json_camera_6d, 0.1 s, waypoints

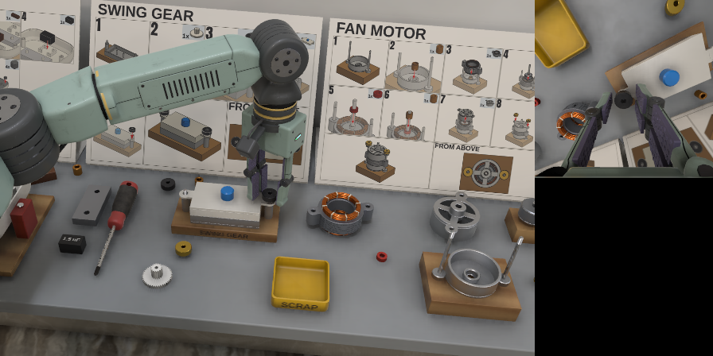R 4 19 950, -4 78 62, -85 -36 39, 34. Camera 686, 5 -78 -62
{"arm": {"position": [0.004, 0.019, 0.950], "rotation": [-0.529, 0.510, -0.679, -0.848, -0.359, 0.390], "gripper": 0.034}}

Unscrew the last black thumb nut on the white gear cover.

{"arm": {"position": [0.005, 0.019, 0.950], "rotation": [-0.692, 0.425, -0.584, -0.721, -0.456, 0.522], "gripper": 0.015}}
